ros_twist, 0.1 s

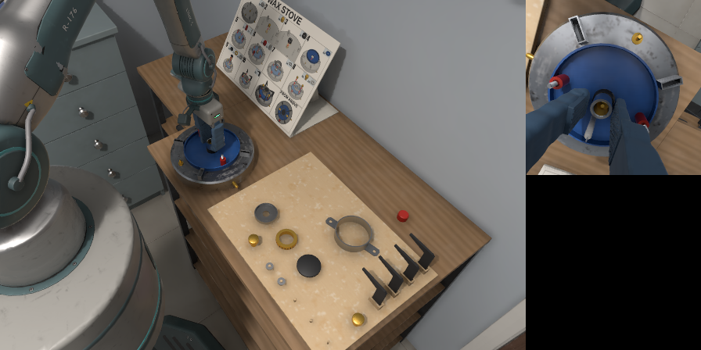R 491 204 80, 2 0 -100, 0 100 0, 32. Camera 70 -460 893, 43 45 -78, 72 -69 -1

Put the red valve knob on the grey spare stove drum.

twist: {linear: {x: 0.008, y: -0.001, z: 0.092}, angular: {x: 0.00, y: 0.00, z: 0.00}}
gripper: {position: 0.032}
